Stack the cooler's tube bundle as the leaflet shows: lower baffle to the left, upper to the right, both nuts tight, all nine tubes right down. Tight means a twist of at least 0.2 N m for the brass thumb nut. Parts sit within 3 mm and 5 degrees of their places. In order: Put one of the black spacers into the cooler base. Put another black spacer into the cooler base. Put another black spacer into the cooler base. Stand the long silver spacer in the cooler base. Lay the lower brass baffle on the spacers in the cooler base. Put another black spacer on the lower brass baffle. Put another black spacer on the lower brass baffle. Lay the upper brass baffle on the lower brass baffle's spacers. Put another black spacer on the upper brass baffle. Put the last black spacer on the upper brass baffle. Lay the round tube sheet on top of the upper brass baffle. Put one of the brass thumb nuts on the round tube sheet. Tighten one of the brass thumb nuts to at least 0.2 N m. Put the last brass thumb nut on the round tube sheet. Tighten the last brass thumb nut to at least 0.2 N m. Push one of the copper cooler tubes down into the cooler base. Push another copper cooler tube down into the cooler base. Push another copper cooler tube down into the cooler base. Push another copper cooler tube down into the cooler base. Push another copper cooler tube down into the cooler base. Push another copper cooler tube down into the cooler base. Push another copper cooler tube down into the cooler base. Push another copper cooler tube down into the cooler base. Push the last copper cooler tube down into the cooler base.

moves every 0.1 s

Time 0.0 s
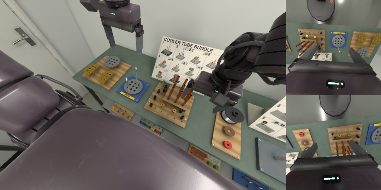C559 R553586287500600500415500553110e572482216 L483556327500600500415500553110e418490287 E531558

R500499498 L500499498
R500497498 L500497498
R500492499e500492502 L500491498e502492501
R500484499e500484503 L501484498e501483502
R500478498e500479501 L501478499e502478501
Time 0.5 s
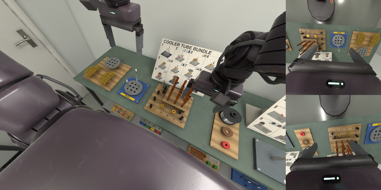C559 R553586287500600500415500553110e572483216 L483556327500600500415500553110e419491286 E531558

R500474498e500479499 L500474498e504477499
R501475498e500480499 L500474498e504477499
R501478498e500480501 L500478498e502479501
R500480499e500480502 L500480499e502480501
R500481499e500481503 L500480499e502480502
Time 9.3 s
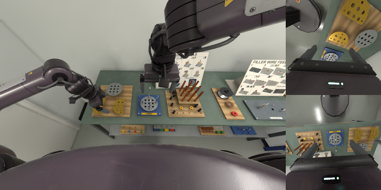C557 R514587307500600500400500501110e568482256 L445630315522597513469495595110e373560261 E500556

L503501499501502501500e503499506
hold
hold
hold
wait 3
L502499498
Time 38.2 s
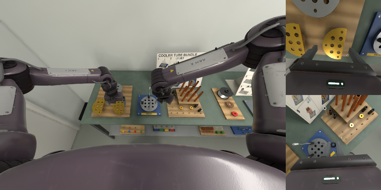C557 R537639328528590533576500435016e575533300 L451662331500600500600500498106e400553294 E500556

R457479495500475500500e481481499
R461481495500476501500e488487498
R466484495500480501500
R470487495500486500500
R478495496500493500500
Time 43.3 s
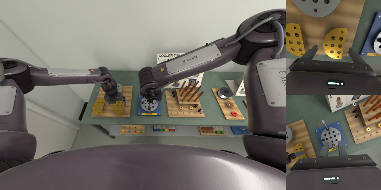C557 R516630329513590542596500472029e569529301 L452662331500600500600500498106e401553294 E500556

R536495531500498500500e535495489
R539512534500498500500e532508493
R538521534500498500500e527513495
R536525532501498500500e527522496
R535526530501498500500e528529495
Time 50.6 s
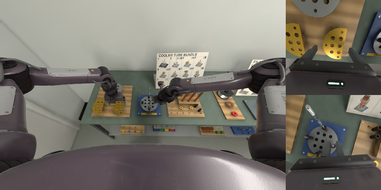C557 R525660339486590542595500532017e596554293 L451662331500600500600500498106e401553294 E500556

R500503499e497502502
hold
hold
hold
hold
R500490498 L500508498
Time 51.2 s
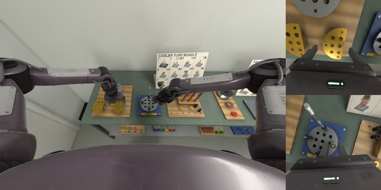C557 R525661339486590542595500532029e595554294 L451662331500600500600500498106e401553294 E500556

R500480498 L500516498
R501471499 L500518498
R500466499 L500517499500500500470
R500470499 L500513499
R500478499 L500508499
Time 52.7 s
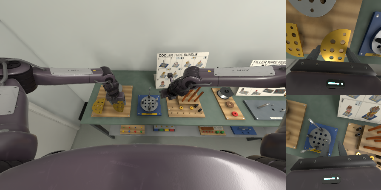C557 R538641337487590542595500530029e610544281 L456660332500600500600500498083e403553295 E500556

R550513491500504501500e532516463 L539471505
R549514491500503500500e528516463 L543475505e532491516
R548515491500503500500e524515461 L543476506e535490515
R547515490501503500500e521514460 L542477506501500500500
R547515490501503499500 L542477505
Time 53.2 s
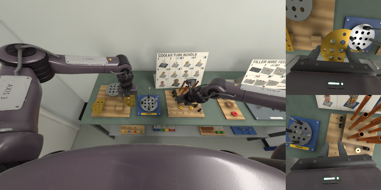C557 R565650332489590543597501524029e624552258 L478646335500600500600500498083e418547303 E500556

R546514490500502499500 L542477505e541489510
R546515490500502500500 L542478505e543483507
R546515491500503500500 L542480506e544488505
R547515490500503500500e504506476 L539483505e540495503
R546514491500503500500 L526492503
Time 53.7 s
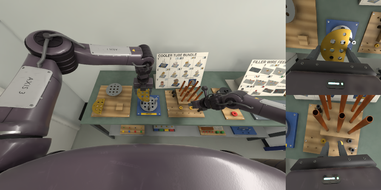C557 R588658328491590543598500520029e628555241 L499637338500600500600500498083e439541306 E500556

R545514490500503500500 L511501501
R537510492501502499500 L502503500
R529508493500502499500
R516505496 L498500499
hold
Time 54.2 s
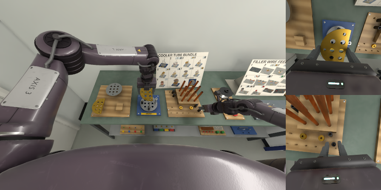C557 R609664324493590543599500515029e629555235 L505637339500600500600500498083e443542306 E500556

L500499499
hold
hold
hold
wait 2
R498498499 L498498498
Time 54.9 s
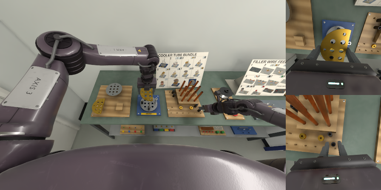C557 R610665324493590543599500515029e629555235 L505637339500600500600500498083e443542306 E500556

hold
hold
hold
L498501499
L498504499
L498505498
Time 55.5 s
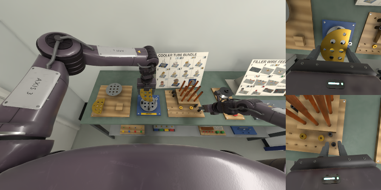C557 R609664324493590543599500515029e629555235 L504639339500600500600500498083e443543306 E500556

L499505498
L499512498
L499520498
L499528499
L499534499
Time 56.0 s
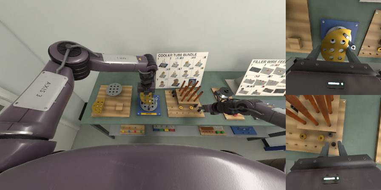C557 R609664324493590543599500515029e629555235 L504650339500600500600500498083e444549307 E500556

L499535498
L499531499
L499522499
L499515498
L499510498
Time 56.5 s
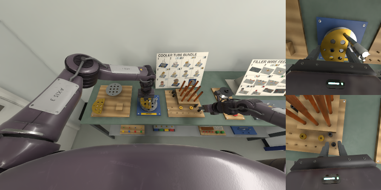C557 R609664324493590543599500515029e629555235 L504665339500600500600500498083e448558306 E500556

L499506498
L499502499
hold
hold
L499499499500500500514
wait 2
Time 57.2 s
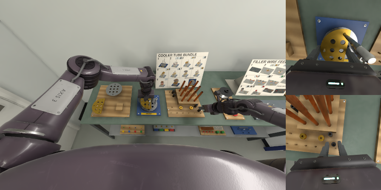C557 R609664324493590543599500515029e629555235 L504666339500600500600500498089e448560306 E500556

hold
hold
hold
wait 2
R499505498 L499490498
R499513498 L499480498
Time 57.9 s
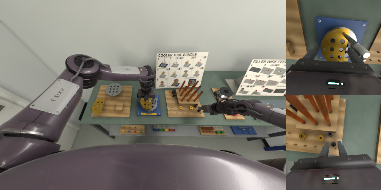C557 R609666324493590543599500515029e629555236 L504663339500600500600500498097e448559306 E500556

R498516498 L499471499
R498514499501500500481 L498467499e496480501
R499510499 L498470499e498481500
R499506499 L499478498
R500503498 L499486498
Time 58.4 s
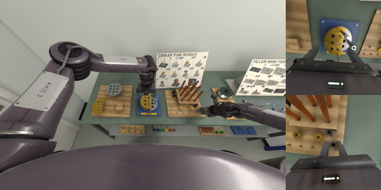C557 R609673323493590544599500515025e628557240 L504649339500600500600500498097e444549307 E500556

R499500499 L499491499
L499495499
L499498499
R499499499500500500493
hold
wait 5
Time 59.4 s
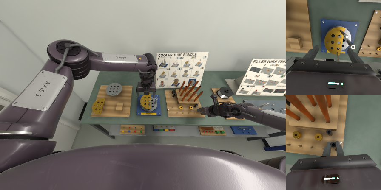C557 R609673323493590544599500515017e628557241 L504647339500600500600500498097e444548307 E500556

R499487499 L485499497500489500509
R496476500 L470498496500477500500
R481470504 L461498496500470500500
R465470509 L459498495500468500500
R456474512499499500500 L458499496500468500500
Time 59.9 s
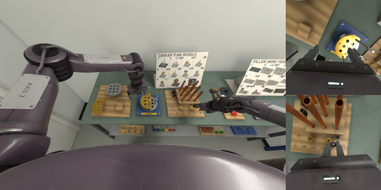C557 R599660327493590544599500515017e629555237 L487647338500600500590500544097e429550306 E500556

R453478513500498500500 L459498497500468500500e467500492
R452481513500498500500 L460498496500468500500
R451481513 L460498495500467500500
R450481513500499500500 L459499495500467500500
R450480512 L459498496500468500500
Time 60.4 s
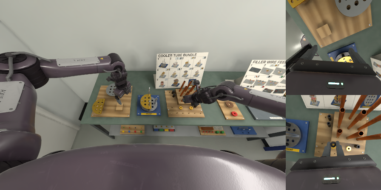C557 R573650335492590543598500518017e626555252 L465647336500600500546500589106e409552299 E500556

R450480512500499500500 L459498495499468500500
R450480513500498500500 L459498495499468500500
R451481514e476494545 L459498496500468500500e478491484
R451481513500499500500 L460498496500468501500
R451480513500498500500 L461498496500467500500
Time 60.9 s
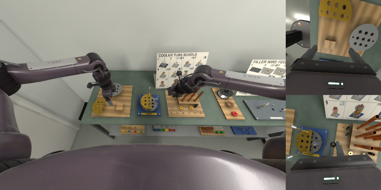C557 R546639342491590543598500521017e615553274 L444645335500600500485500599106e394550289 E500556

R451480513 L461499495500467500500
R451481512500499500500 L463500495500468500500
R451481512500499500500 L466502496500468500500
R451482513500498500500e457492532 L469504497500468500500
R454485512e458491526 L473506497500468500500
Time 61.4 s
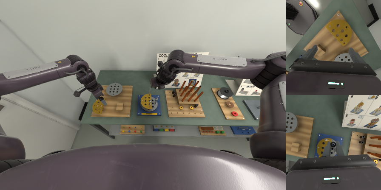C557 R519630351490590542597500523017e596549293 L425647333500600500430500571106e384553278 E500556

R469495508 L475508497500468500500
R485504504 L476512497500468500500
R495505501 L479517496500468501500
L482523497500469501500e500508500
R501500499 L489525498500472500500e502510502
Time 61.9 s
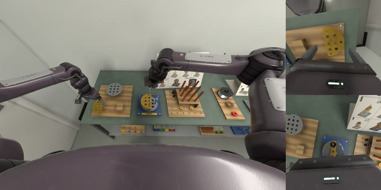C557 R512630353489590542597500524017e587549298 L412657332500600499402500518106e380556274 E500556

L494522499500478500500e503513502
L498513498500488500500
L500504498500496500500
hold
L502498499
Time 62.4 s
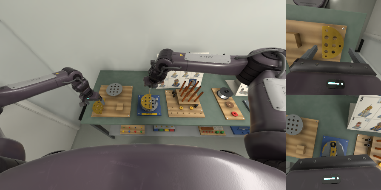C557 R512631353489590542597500524017e587549298 L411662332500600499400500502106e381560273 E500556

hold
hold
R502499499 L502499499
R503499499 L503498499
L503498499
hold
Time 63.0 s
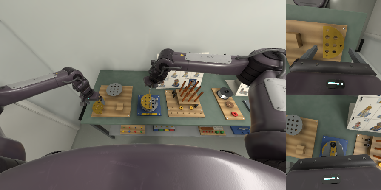C557 R513631353489590542597500524017e588549298 L412662332500600499400500502106e381560274 E500556

hold
hold
R501502498
R501504498
R501505498
R501506499
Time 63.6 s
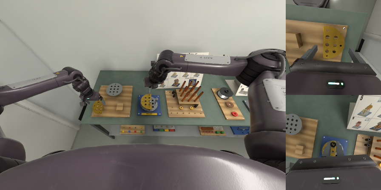C557 R513633353490590542597500524017e587550298 L412662332500600499400500502106e381560274 E500556

R501509499
R501514498
R501524498
R501532499
R501536499
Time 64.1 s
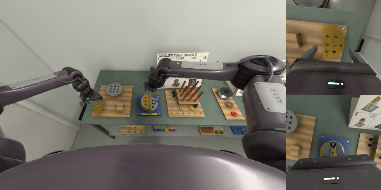C557 R513644353490590542597500524017e586556299 L412662332500600499400500502106e381560274 E500556

R502535499
R501528499
R501520499501500500500
R501512499
R501507499500500500512
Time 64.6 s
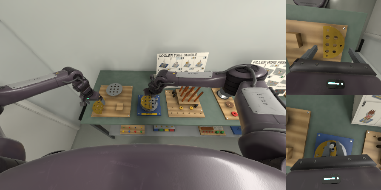C557 R513658353490590543597500524017e584563299 L412662332500600499400500502106e381560274 E500556

hold
R501500498
hold
hold
hold
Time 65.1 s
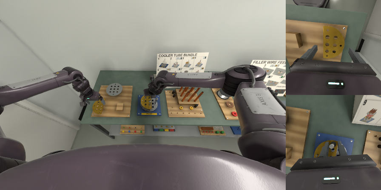C557 R513659353490590543597500524029e584564299 L412662332500600499400500502106e381560274 E500556

R501488499
R501476499500502500500
R502468499500509500500e497484504
R503464499500517500500
R503459500500523500500
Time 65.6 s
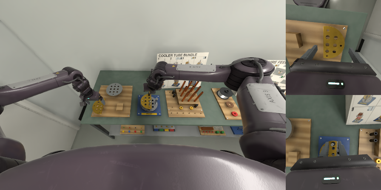C557 R513644353497590544600500506029e583558300 L412662332500600499400500502106e381560274 E500556

R505459500500526500500e480481509
R512467500500526500500e479472508
R520478501500527500497e482473505
R527492501500527499500e484479503
R531504502499526499500e486483502
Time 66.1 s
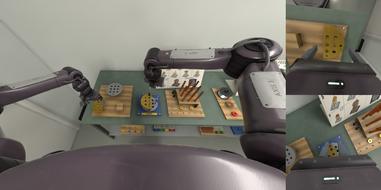C557 R523632354519590540590500457029e575545303 L412662332500600499400500502106e381560274 E500556

R535513503500526500500e489491502
R537519503500526500500e490496502
R540525503500526500500e491500502
R543529503500525500500e496509502
R544532503500525500500
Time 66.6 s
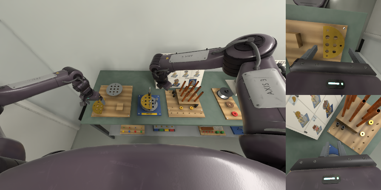C557 R545646356536590525558500419026e572543303 L412662332500600499400500502106e381560274 E500556

R544533503500525500500
R544533503500524500500
R542531503501523500500
R534525501501519500500
R525518500500514500500
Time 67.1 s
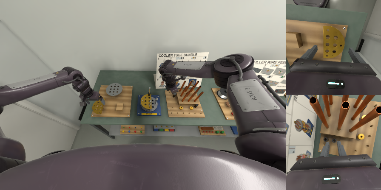C557 R565662357543590509520500402026e573557303 L412662332500600499400500502106e381560274 E500556

R514510500500508500500
R506504499
hold
R502499498500500500500
R501499499
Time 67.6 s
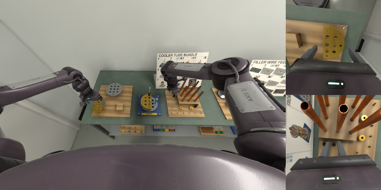C557 R568664358543590506515500401026e573560303 L412662332500600499400500502106e381560274 E500556

hold
hold
R501506498
R502514498
R502517498
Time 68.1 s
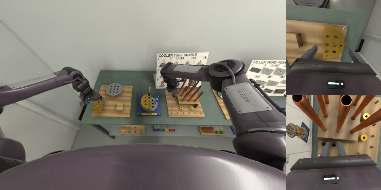C557 R568669358543590506515500401026e572562303 L412662332500600499400500502106e381560274 E500556

R501515498501500500484
R501511498
R501507499
R501503499
hold
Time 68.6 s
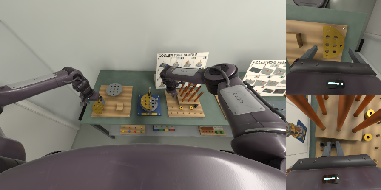C557 R568673358544590507515500401017e570566303 L412662332500600499400500502106e381560274 E500556

hold
R500501498499500500493
hold
R500501498500500501500
hold
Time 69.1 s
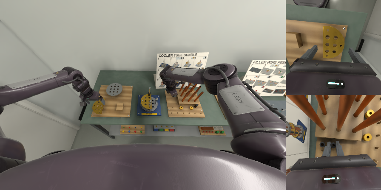C557 R568673358544590507515500401016e569566303 L412662332500600499400500502106e381560274 E500556

hold
R501490498
R499478497
R493467493
R485462487500499500500
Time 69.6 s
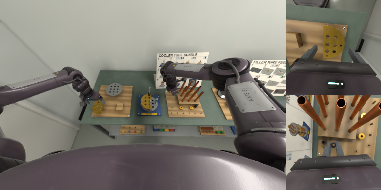C557 R565662356543590507516500401016e573560303 L412662332500600499400500502106e381560273 E500556

R477466483500491500500
R472473481500483500500
R467476480500479500500e499476500
R463475478499477500500e492470501
R461475476499478500500e488473501
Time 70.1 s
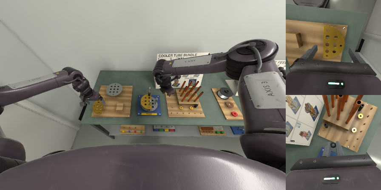C557 R547647346538590522549500413016e575546302 L412662332500600499400500502106e381560274 E500556

R462475475500480500500e485473500
R461474476500480500500e482475500
R461475476500479500500e480473498
R462477476500477500500e480472496
R463478476500477500500e484477496
